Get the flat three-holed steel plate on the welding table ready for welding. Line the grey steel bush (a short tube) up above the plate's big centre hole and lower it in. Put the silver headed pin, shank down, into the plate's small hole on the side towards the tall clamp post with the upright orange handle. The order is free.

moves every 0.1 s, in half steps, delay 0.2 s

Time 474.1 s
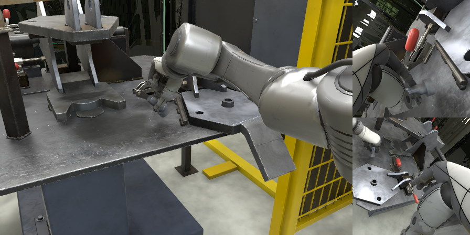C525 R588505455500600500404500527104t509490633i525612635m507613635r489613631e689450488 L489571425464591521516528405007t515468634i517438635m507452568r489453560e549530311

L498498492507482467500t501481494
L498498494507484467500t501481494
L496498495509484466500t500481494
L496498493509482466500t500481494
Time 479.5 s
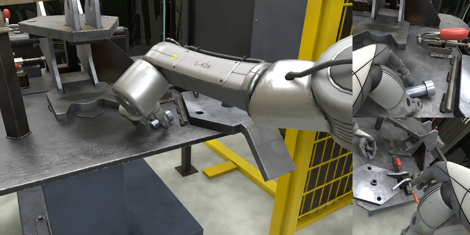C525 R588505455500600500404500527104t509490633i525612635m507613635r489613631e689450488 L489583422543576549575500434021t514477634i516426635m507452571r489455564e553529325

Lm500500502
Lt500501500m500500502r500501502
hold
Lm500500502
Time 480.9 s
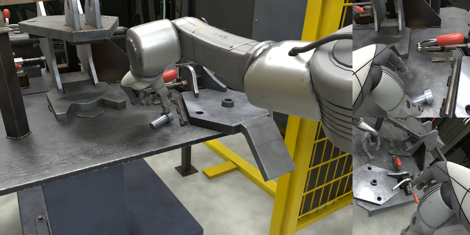C525 R588505455500600500404500527104t509490633i525612635m507613635r489613631e689450489 L489572421529589534576500434030t513481634i516418635m507453580r489457571e548525318

L518486514470502525500
L516486514470502525500
L517488516470500527500
L518486518470500527500
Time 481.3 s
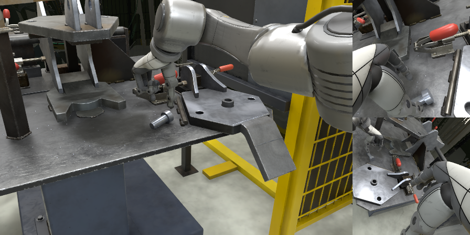C525 R588505455500600500404500527104t509490633i525612635m507613635r489613631e689450488 L492569424511598513575500434029t513481634i516418635m507453580r489457571e548521322

L517486516470500527500
L517486516470500527500
L517488516470500527500
L516490514470500525500
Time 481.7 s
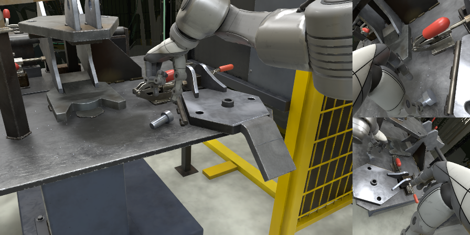C525 R588505455500600500404500527104t509490633i525612635m507613635r489613631e689450488 L494567427492599492575501434029t513481634i516418635m507453580r489457571e550516330

L519490515470500525500
L519490515470500527500
L519492515470500527500e538480562
L515502510474500524500e537482556
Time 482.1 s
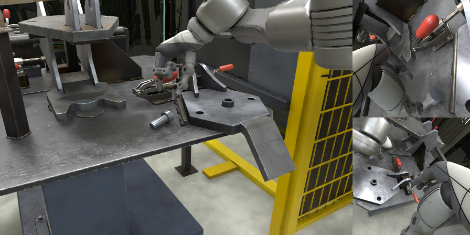C525 R588505455500600500404500527104t509490633i525612635m507613635r489613631e689449488 L497564430474592471575501434029t513481634i516418635m507453580r489457571e555513341

L507516504480500518500e535496544
L501524498488500510500e527506530
L498522492495500504500e515506517
L500514492e507502509
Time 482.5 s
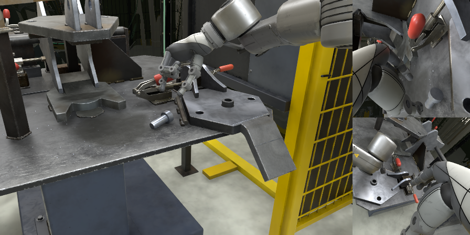C525 R588505455500600500404500527104t509490633i525612635m507613635r489613631e689449488 L498566432460580456575501434029t513481634i516418635m507453580r489457571e561510352

L500506494e505504503
hold
hold
hold
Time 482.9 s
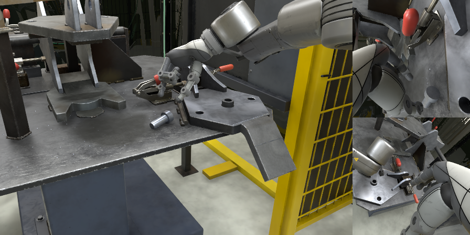C525 R588505455500600500404500527104t509490633i525612635m507613635r489613631e689449488 L497569431460580455575501434029t513481634i516418635m507453580r489457571e562510353

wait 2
L501498496
hold
L501500498
L501498498
hold
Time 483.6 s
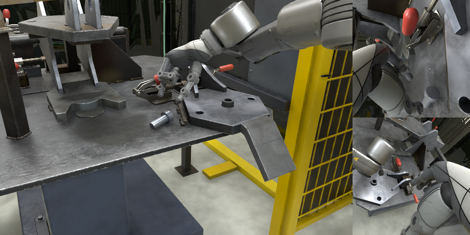C525 R588505455500600500404500527104t509490633i525612635m507613635r489613631e689449488 L497569431460580455575501434029t513481634i516418635m507453580r489457571e562510353

L503500495501502502500
L504516491501504502500e496504495
L502534485501508502500e491504490
L498542484e498512492
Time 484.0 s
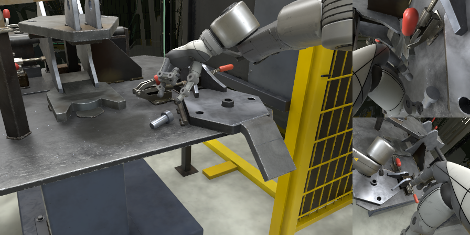C525 R588505455500600500404500527104t509490633i525612635m507613635r489613631e689449488 L497569431459579455575501434029t513481634i516418635m507453580r489457571e562511353

L494542485500504500500
L495532489
L496522493
L498510494
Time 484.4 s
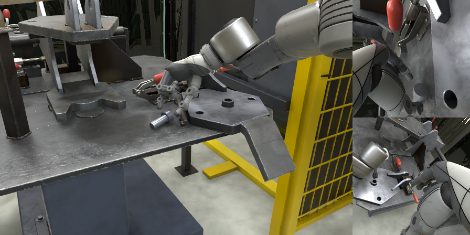C525 R588505455500600500404500527104t509490633i525612635m507613635r489613631e689449488 L496578428457579457572501431029t513481634i516418635m507453580r489457571e561513350

L501502496
hold
Lt500499500i500502500
Lt501496500i500505500
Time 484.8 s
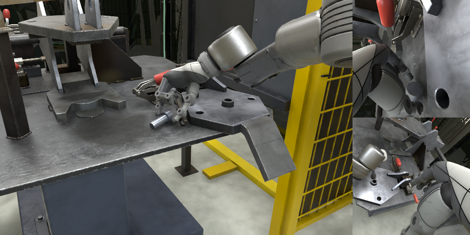C525 R588505455500600500404500527104t509490633i525612635m507613635r489613631e689449488 L495581428457579457572501430029t513481634i516418635m507453580r489457571e562515350

Li500505500
Lt501496500i500505500
Lt501497500i500505500
Lt501497500i500505500
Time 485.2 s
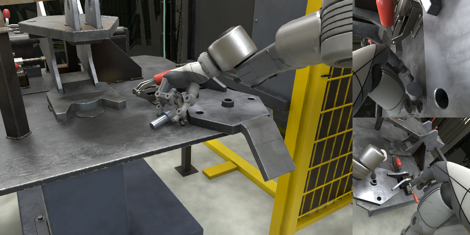C525 R588505455500600500404500527104t509490633i525612635m507613635r489613631e689449488 L495581428457579457572501430023t514478634i516423636m507453580r489457571e562515350

Lt501497500i500505500
Lt501497500i500505500
Lt501496500i500505500
Li500504499
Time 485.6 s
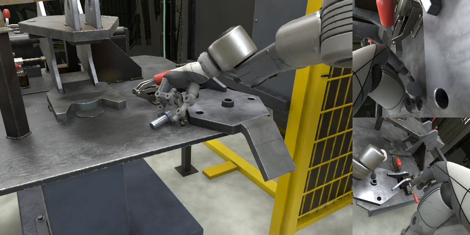C525 R588505455500600500404500527104t509490633i525612635m507613635r489613631e689449488 L495581428457579457572501430018t514475634i517428636m507453580r489457571e562515350

Lt500490498i501511497m500500498r500499498
Lt501483496i502517494m500500496r500500497
Lt501482495i503518494r500500497
Lt501480495i503519494m500500497r500500497
Lt501480495m500500497r500500497
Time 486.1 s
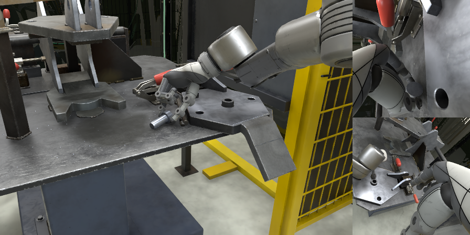C525 R588505455500600500404500527104t509490633i525612635m507613635r489613631e689449488 L495581428457579457572501430015t515473634i516430635m507453578r489456569e562515350

Lt501481495m500500497r500500497
Lt501481495m500500497r500499497
L501496498t501481495m500500497r500499497
L503486497t501481495m500500497r500499497
L503472497500498500500t501481495m500500497r500499497
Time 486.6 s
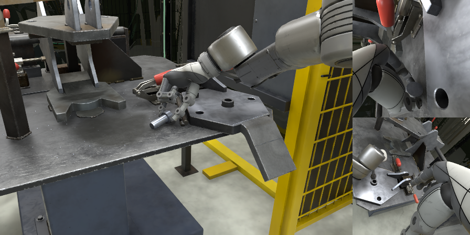C525 R588505455500600500404500527104t509490633i525612635m507613635r489613631e689449488 L495581428457579457572501430015t515473634i516431635m507453573r489456565e562515350

L504450499500496500500t501481495m500499497e495468505
L506434500501494498500t501481495r500499499e491452505
L508430498510494491500t501481495r500499499
L510440497518496484500t501481495
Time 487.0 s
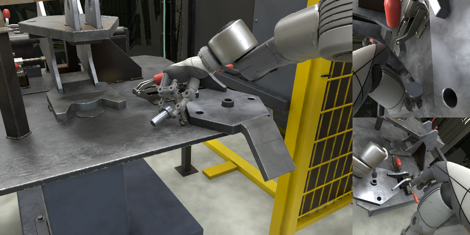C525 R588505455500600500404500527104t509490633i525612635m507613635r489613631e689449488 L496576428457579456573501431015t515473634i516431635m507452569r489455561e560511350

L507458494526498480500t501481495
L506474492529500477500t501481495
L506484492531500477500t501481495
L508488492531500477500t501481495
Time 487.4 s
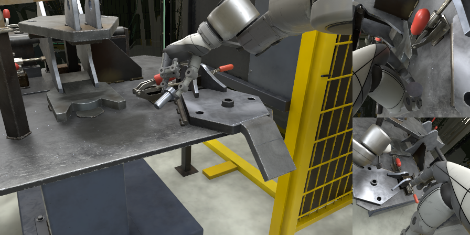C525 R588505455500600500404500527104t509490633i525612635m507613635r489613631e689450488 L498565428466587465575502433015t515473634i516431635m507452568r489454560e554503343

L509488493531500477500t501481495e479508448
L506490492531500477500t501481495e481508453
L508490492531500477500t501481495
L508490492531502477500t500481495
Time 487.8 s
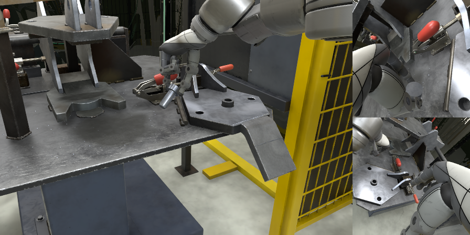C525 R588505455500600500404500527104t509490633i525612635m507613635r489613631e689450488 L499563428482597486575504434016t515473634i516431635m507452568r489454560e548504332

L508490492531502479500t500481495
L508490492531500479500t500480495
L509490493531500477500t500480495
L509490493531500477500t500480495
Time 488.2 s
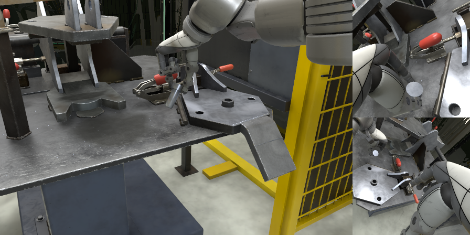C525 R588505455500600500404500527104t509490633i525612635m507613635r489613631e689450488 L501562428498600508575507435016t515473634i516431635m507452568r489454560e544508321

L506492492531500477500t500481495
L509492493533502476500t500481495e500528465
L507492494531502479500t500481495e502526468
L507492494531500479500t500481495
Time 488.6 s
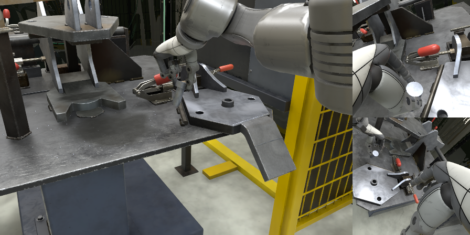C525 R588505455500600500404500527104t509490633i525612635m507613635r489613631e689450488 L504560428514594530577508436015t515473634i516431635m507452568r489454560e543514312

L509494493531500477500t500481495
L510494493529502477500t500481495
L513504494524502483500t500481495
L515514496518500489500t500481495
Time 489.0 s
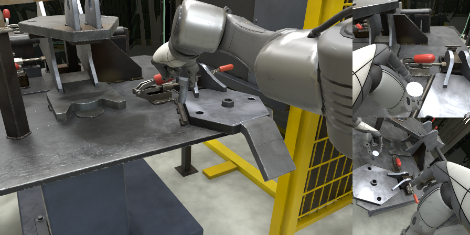C525 R588505455500600500404500527104t509490633i525612635m507613635r489613631e689450489 L506559428529582550578510438015t515473634i516431635m507452568r489454560e544520305

L517516495510500493500t500481495
L516514498t500481495
L510508497t500481495
Lt500481495
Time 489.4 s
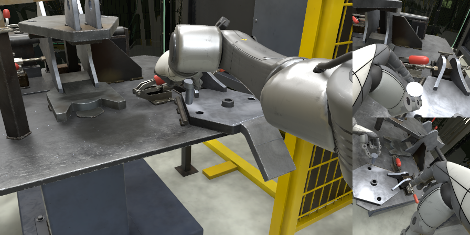C525 R588505455500600500404500527104t509490633i525612635m507613635r489613631e689450489 L509561428537571560578511439015t515473634i516431635m507452568r489454560e546527301

Lt500481495
Lt500481495
L505498496t499481495
L514498498497498503500t499481495
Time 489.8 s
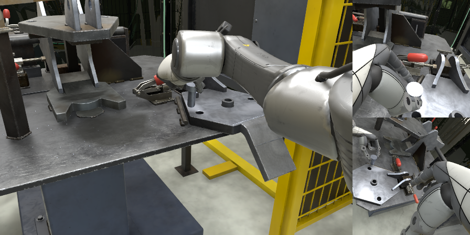C525 R588505455500600500404500527104t509490633i525612635m507613635r489613631e689450488 L510562428537571560578511439015t515473634i516431635m507452568r489454560e546528301

L524500497493498506500t499480495
L531502498t499480495
L528504496t499481494
L516508498t499481494
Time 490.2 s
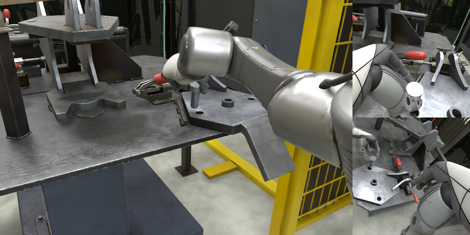C525 R588505455500600500404500527104t509490633i525612635m507613635r489613631e689450488 L513563428535574558579511439015t515473634i516431635m507452568r489454560e547530300

L506514498t499481495
L501514498t499481495
L503510497t499481495
L500504500496500495500t499481495e493480510
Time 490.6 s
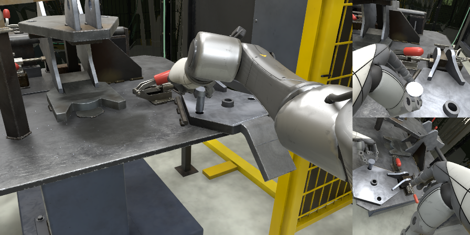C525 R588505455500600500404500527104t509490633i525612635m507613635r489613631e689450488 L515566428535574558579511439015t515473634i516431635m507452568r489454560e548533300

L497502503490500488500t499481495
L494502502490500488500t499481495
L496504501493500491500t499481495
Lt499481495
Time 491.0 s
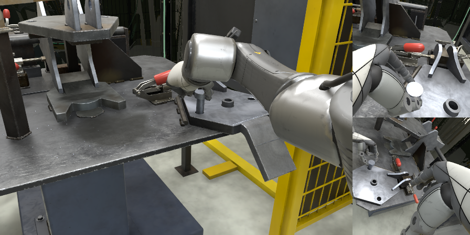C525 R588505455500600500404500527104t509490633i525612635m507613635r489613631e689450488 L515567429539574555579504439015t515473634i516431635m507452568r489454560e547530301

Lt499481495
L501496498t499481495
Lt499481495
L501498498t499481495
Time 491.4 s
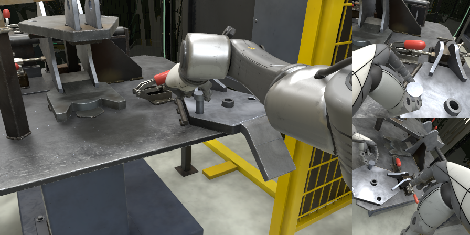C525 R588505455500600500404500527104t509490633i525612635m507613635r489613631e689450488 L515568429541574554579501439015t515473634i516431635m507452568r489454560e547528303

L501506498t499481495
L501514496t498481495
L501516498t498481495
L501512498t498481495
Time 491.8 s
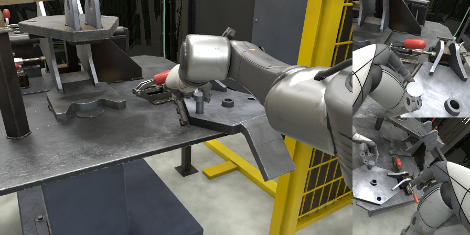C525 R588505455500600500404500527104t509490633i525612635m507613635r489613631e689450488 L515570429541574553579501439015t515473634i516431635m507452568r489454560e547528303

L504508499500500500500t498480495
L504504499t499485496i503514496
Lt500495499i501505499
Lt500501500i499500500
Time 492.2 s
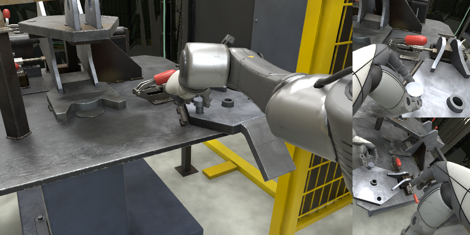C525 R588505455500600500404500527104t509490633i525612635m507613635r489613631e689450488 L515573429541574553579501439016t515473634i516431635m507452568r489454560e547530304

Li499499500
L501500498t500501500
Li500499500
Lt499502500i500497500
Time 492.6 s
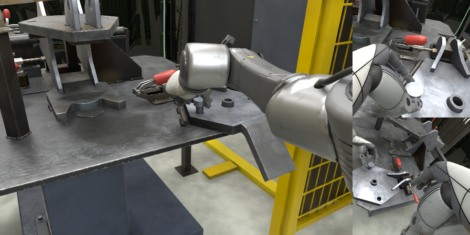C525 R588505455500600500404500527104t509490633i525612635m507613635r489613631e689450488 L515573429541574553579501439018t514475634i516429636m507452568r489454560e548530304

Lt499506500i500491500m500501503r500501503
Lt499508500i500490500m500502506r500501506
Lt499505500m500502508r500501506
Lt500501500m499500507r500501506
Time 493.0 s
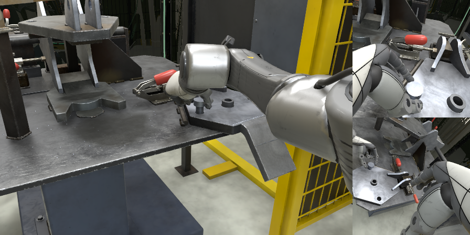C525 R588505455500600500404500527104t509490633i525612635m507613635r489613631e689450488 L515573429541574553579501439025t514479634i516423636m507452570r489454562e548530304

Lt500498500m499499506r500501505
L501494498r500501504
L501478498t500499500
L503456495
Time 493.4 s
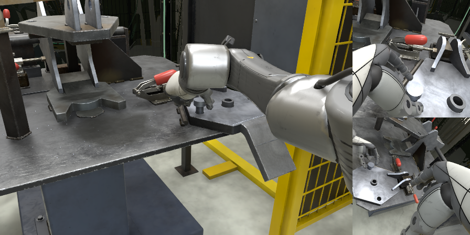C525 R588505455500600500404500527104t509490633i525612635m507613635r489613631e689450488 L515573429541574553579501439029t513481634i516418636m507453579r489456569e548530304

L505430482
L508414460
L511414437e480456435
L514424423
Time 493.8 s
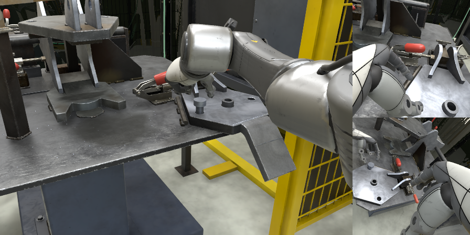C525 R588505455500600500404500527104t509490633i525612635m507613635r489613631e689450488 L515562427540574553579501439029t513481634i516418636m506453580r489456571e546527301

L513440430
L513454444
L510468462
L506480476
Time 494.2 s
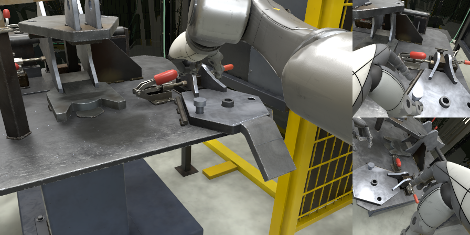C525 R588505455500600500404500527104t509490633i525612635m507613635r489613631e689450489 L517548413540574554579501439029t513481634i516418636m506453580r489456571e543520286

L503490487
hold
hold
hold
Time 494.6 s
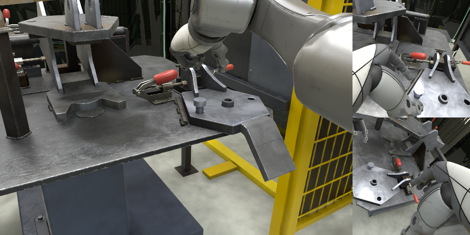C525 R588505455500600500404500527104t509490633i525612635m507613635r489613631e689450489 L518544409541574553579501439029t513481634i516418636m506453580r489456571e543517281

hold
hold
hold
hold
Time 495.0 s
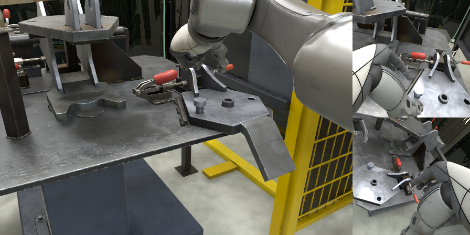C525 R588505455500600500404500527104t509490633i525612635m507613635r489613631e689450489 L518544409541574553579501439029t513481634i516418636m506453580r489456571e543517281

hold
hold
hold
hold
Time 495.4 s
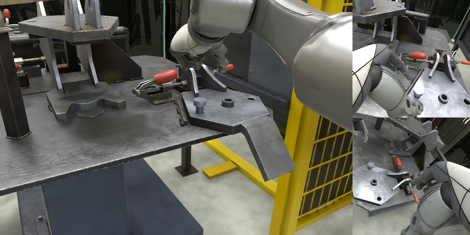C525 R588505455500600500404500527104t509490633i525612635m507613635r489613631e689450488 L518544409541574553579501439029t513481634i516418636m506453580r489456571e543517281

done
